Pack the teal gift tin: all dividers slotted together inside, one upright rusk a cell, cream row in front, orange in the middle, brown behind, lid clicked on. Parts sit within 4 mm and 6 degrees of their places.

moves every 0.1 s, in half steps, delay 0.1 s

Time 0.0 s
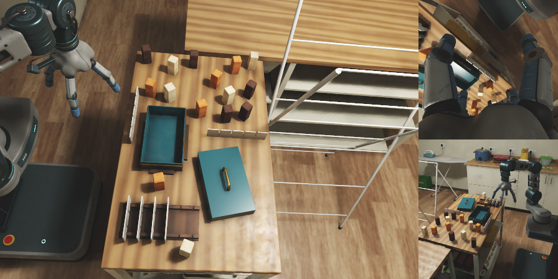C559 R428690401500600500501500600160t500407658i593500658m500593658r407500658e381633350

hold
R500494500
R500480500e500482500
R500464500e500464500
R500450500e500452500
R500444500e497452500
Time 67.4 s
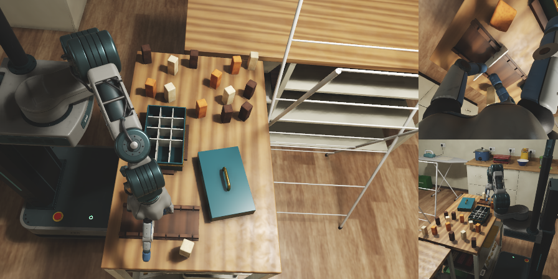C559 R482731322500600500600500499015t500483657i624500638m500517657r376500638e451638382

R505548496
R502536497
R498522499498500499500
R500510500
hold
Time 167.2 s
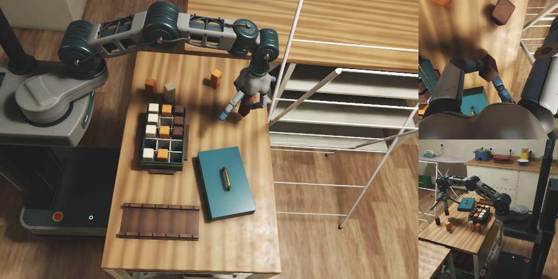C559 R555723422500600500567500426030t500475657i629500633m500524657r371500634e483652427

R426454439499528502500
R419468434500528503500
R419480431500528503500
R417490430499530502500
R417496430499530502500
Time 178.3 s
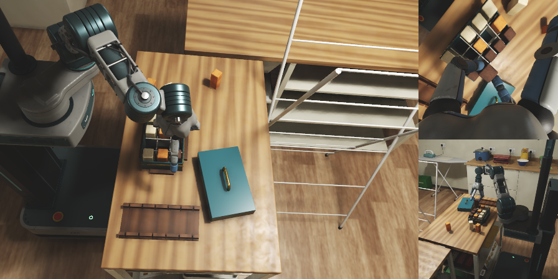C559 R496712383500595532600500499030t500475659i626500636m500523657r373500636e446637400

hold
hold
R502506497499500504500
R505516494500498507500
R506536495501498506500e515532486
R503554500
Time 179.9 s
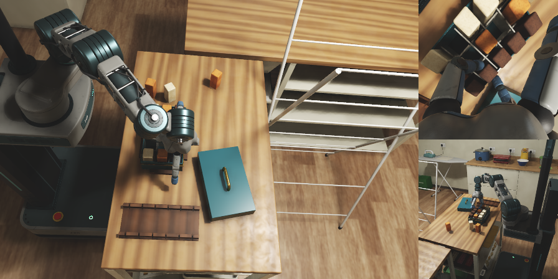C559 R497734382496595532600504500029t500475659i626500636m500523657r373500636e446654398

hold
Rt500499500
R500496500t500496501m500502500
R500486500t500494501m500504500
R500474500t500490499i499500501m500509500r501500501
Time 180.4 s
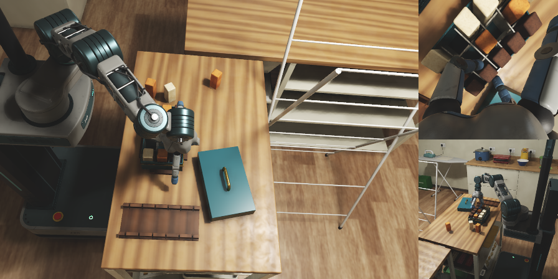C559 R497733382497595532600504499034t500473659i626500636m500525657r373500636e446654398

R500466500t500494499i498500502r502500502
R500466500
R500478500
Rr501500501
Rt500501499
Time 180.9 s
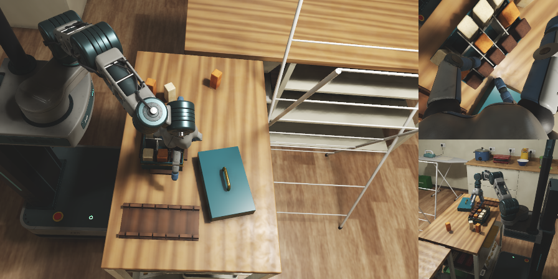C559 R497726382497595532600504499049t500465658i625500638m500534657r375500637e447649398

hold
hold
R510490524497506500500t500512500m500488500
R521482552493512500500t500511500
R530482581490518500500t500511500m500488500e484490560
R538488594488522499500t500505498i498500502m500490497r502500502
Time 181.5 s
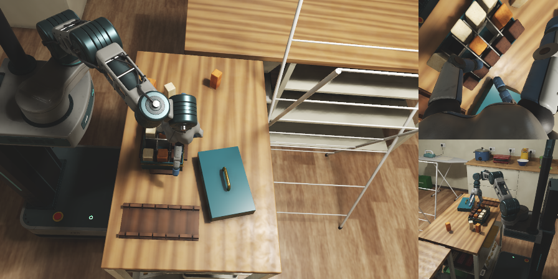C559 R499725387498595530600504495033t500474657i624500638m500527658r376500638e446647402

R542494602488522499500t500502500i499500500m500497500r500500501
R544496606487522501500t500507497i497500503m500489495r503500503
R543496608487522501500t500500501i501500499m500502501r499500499
R544498606487522501500t500504498i499500501m500493497r501500500e502506568
R544498606487522501500t500497502i501500499m500505503r499500499e511512567
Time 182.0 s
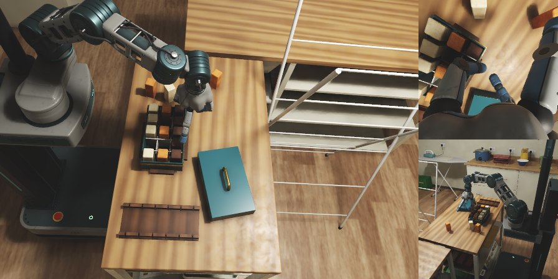C559 R510723413502598520597503475014t500483655i623500639m500515655r377500639e443645420

R544500606487522501500i501500499m500504502r499500499e518516567
R544500606488522503500t500497502e525520568
R544500606488522503500
R544504606488522503500
R544506603489522502500
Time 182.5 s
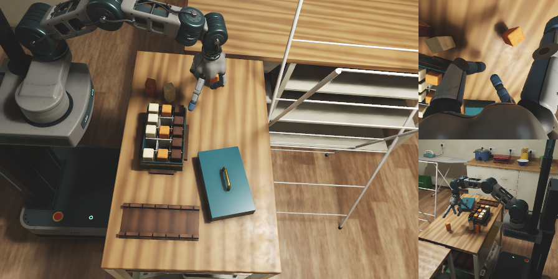C559 R521723441502600508590502456022t500480657i624500638m500520657r376500638e449650438

R537512591490520503500
R532518572493516503500
R519516541496508499500
R507508515
Re496506502
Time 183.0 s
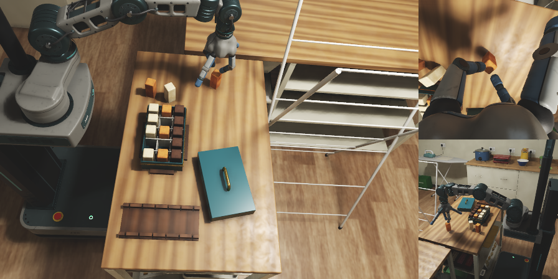C559 R530726461499600500581501442022t500479658i624500638m500520657r376500638e459656452

hold
hold
R501500498500500500500
hold
R500500500
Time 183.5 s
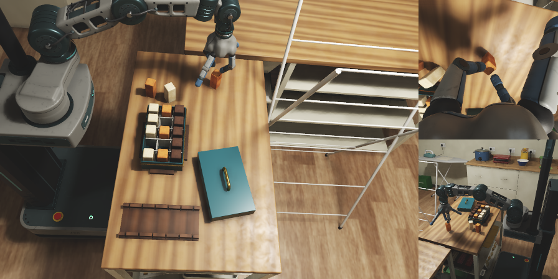C559 R530726461500600500582500442022t500479658i624500638m500520657r376500638e458657452

R500504497
R499512492500498500500
R500520490499496502500
R501520496
R500514500
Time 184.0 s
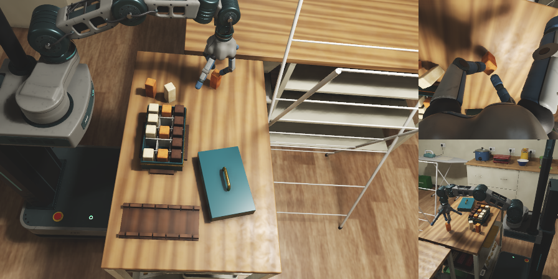C559 R530729460500600500582500443022t500479658i624500638m500520657r376500638e459658452

R500508500
hold
hold
Rt500505500m500495500
hold
Rt500505500
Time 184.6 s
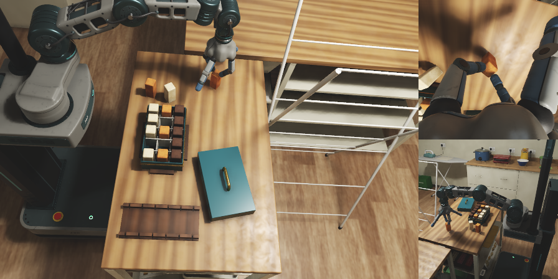C559 R530731460500600500583500444020t500481658i624500638m500519658r376500638e459659452

Rt500506500m500494500
Rt500501500m500495500
Rt500502499m500497499
Rt500505496i496500504m500493495r505500504
R500506500t500507496i493500506m500493495r507500506
R498490499500498500500
